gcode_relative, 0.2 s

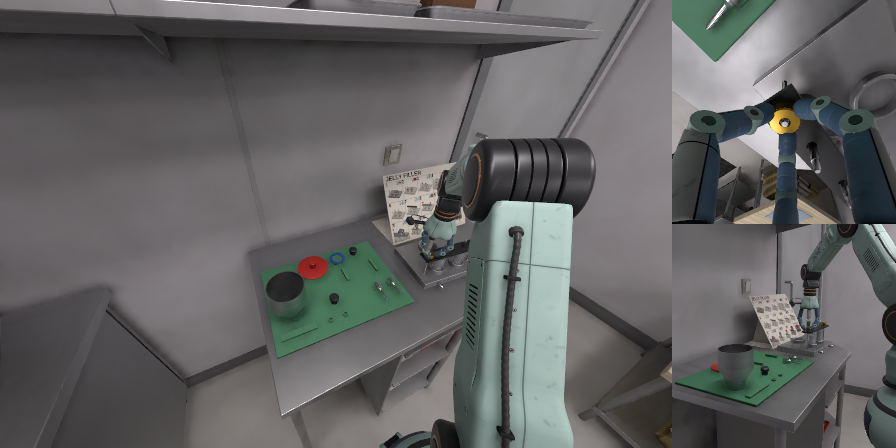R 365 -377 137, 0 0 -100, 25 -97 0, 23, tips 0 -18 145, 19 8 146, -14 13 145. Base. Camera 48 167 665, 70 -39 -60, -49 -87 0

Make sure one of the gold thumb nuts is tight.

G91 G1 X0.0 Y0.0 Z0.0 A0.0 B0.1 C-5.1 S7.8
M100 (index) -0.1 1.0 0.0
M100 (middle) -1.0 -2.0 0.0
